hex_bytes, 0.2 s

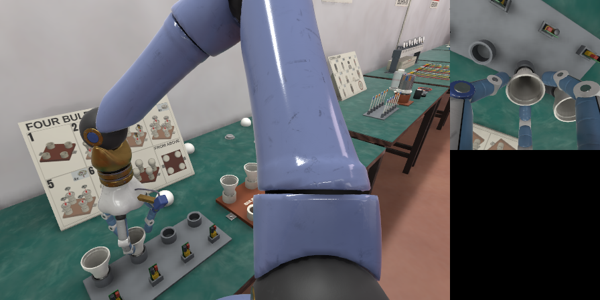R -208 412 385, 0 100 0, -76 0 -65, 51, tips 0 -32 147, 29 17 147, -29 17 147. Base. Camera 491, -1 47 88, 100 2 0

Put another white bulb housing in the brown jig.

800800800800800800C418008607EB79C7BE7E085F7C17E3800800800
